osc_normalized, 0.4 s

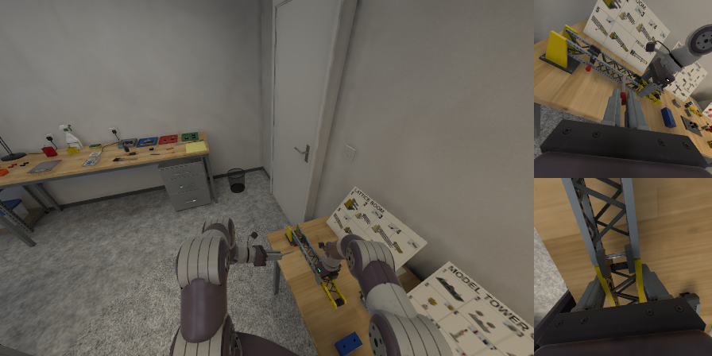R 512 -33 61, 1 0 -100, 71 -71 1, 59. L 482 188 142, 55 -77 -31, -65 -63 43, 13. Base. Camera 23 38 917, 75 34 -57, 41 -91 0

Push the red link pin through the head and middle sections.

[-0.002, 0.005, -0.029, -0.015, -0.001, -0.013, -0.06, 0.000, 0.000, 0.000, 0.000, 0.000, 0.000, 1.00, 0.000, 0.000, 0.000]
